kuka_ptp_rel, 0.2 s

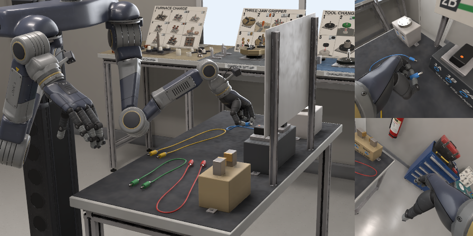R joints 70 54 -23 107 54 -115 -8, 397 -439 1098, 0 0 -100, 100 0 0, 96, tips 15 -12 123, 21 106 124, 4 106 125, -13 107 122, -28 104 102. L joints -41 29 67 111 -28 -85 43, 489 309 922, 35 -31 -89, -33 -93 19, 2, tips 18 -34 106, 18 -57 108, 6 -45 62, -10 -44 55, -22 -42 51. Torso joints 605. Base. Camera 1256 -1455 1519, -49 83 -28, 87 50 -3

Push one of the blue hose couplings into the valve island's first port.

L: PTP_REL {A1 -5.31, A2 -0.45, A3 1.35, A4 -0.70, A5 -5.34, A6 0.91, A7 11.40}
L: GRIP(0.0)
